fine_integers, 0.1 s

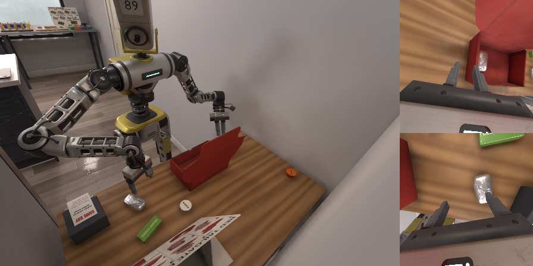R 341 -267 895, 6 4 -100, 20 -98 -3, 86. L 402 221 934, 49 -34 -81, -23 -94 25, 30. Base. Camera 806 -519 1567, -47 63 -61, 76 65 8
34095,-26741,89508,-30918,-3089,-1004,8568,40215,22075,93414,27132,-2244,7710,2981,0,0,0

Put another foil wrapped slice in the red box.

33264,-30527,88208,-31022,-3794,-984,8568,40223,22070,93412,27140,-2240,7709,2981,-5,-1,0
